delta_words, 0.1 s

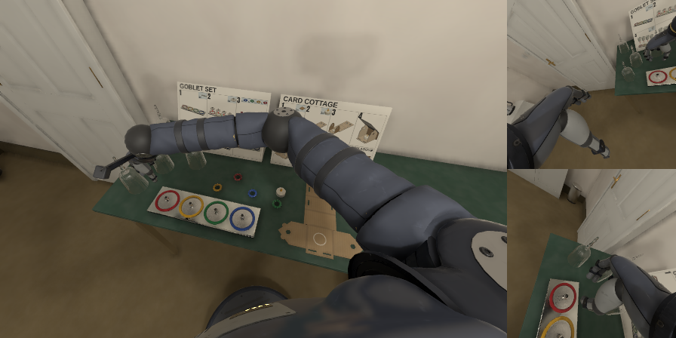R -337 485 364, 0 100 0, -79 0 61, 36, tips 15 21 125, 24 72 125, 7 72 125, -10 40 66, -21 39 59. L -562 244 69, 0 100 0, 34 0 -94, 96, tips 15 12 123, 21 -106 124, 4 -106 125, -13 -107 122, -28 -104 102. Base. Head -20 51. Camera 672, 0 78 62, 100 0 0

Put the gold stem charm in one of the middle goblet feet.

R right 0 open 4t500494500i499508502m499493495r500500499l500500500 L right 0
